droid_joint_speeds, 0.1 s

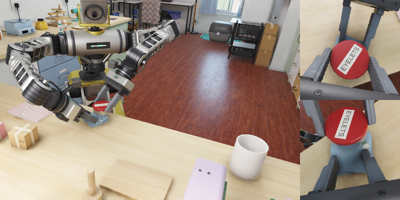R joints 99 25 -111 42 -24 90 -97, 558 -129 20, -24 71 -67, 95 33 0, 40. L joints 113 14 -115 77 136 -37 153, 547 -81 53, 23 -66 -72, -95 -32 0, 62. Torso joints 241. Camera 1265 -230 466, -80 37 -47, 39 92 6

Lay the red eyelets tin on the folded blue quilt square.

[0.00, 0.00, 0.00, 0.00, 0.00, 0.00, 0.00, 0.63, -0.14, -0.02, -0.05, 0.02, -0.08, 0.15, -0.01, 0.55, 0.000]
